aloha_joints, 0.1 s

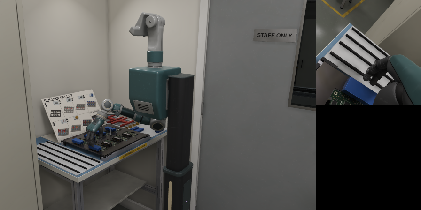R joints 23 19 -38 106 57 -83 -42, 418 44 67, 1 1 -100, 1 100 1, 44, tips 14 17 124, 24 76 125, 6 76 125, -10 40 59, -22 41 53. Torso joints 808. Base. Camera -653 1017 669, 54 -80 -26, -83 -56 2
[0.405, 0.336, -0.659, 1.854, 0.994, -1.455, -0.739, 0.45, 0.014, 0.017, 0.124, 0.024, 0.076, 0.125, 0.006, 0.076, 0.125, -0.010, 0.040, 0.059, -0.022, 0.041, 0.053, 0.808, 0.000, 0.000, 0.000]

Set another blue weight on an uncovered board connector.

[0.362, 0.413, -0.586, 1.946, 1.024, -1.474, -0.686, 0.48, 0.015, 0.016, 0.124, 0.024, 0.077, 0.125, 0.006, 0.077, 0.125, -0.010, 0.040, 0.062, -0.021, 0.040, 0.059, 0.807, 0.000, 0.000, 0.000]
